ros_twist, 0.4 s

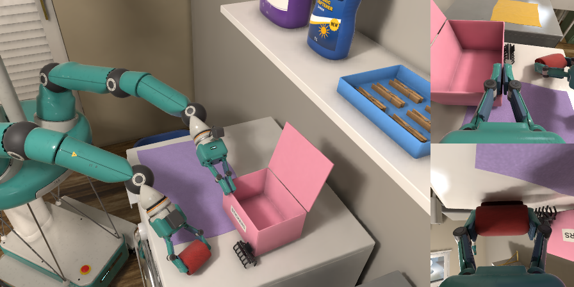R 818 -190 878, 73 -23 -64, 30 95 0, 67. L 835 -20 966, 71 -58 -40, -63 -78 1, 2. Camera 1069 -619 1665, -31 69 -65, 91 41 0

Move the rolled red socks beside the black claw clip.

right_twist: {linear: {x: 0.003, y: -0.009, z: 0.017}, angular: {x: 0.00, y: 0.01, z: 0.02}}
right_gripper: {position: 0.066}
left_twist: {linear: {x: -0.012, y: -0.006, z: 0.000}, angular: {x: 0.01, y: 0.00, z: -0.07}}
left_gripper: {position: 0.000}
